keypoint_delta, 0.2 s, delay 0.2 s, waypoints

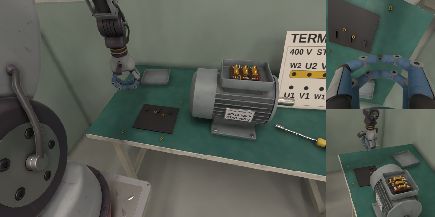R -177 415 591, 0 100 0, -100 0 -9, 5, tips 18 -11 130, 18 10 130, -18 7 129, -18 -6 129. Base. Camera 535, -5 68 73, 100 7 0

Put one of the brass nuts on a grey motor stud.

R513472498495500499505500500t500504498i500495498m500496498r500503498 B499500500
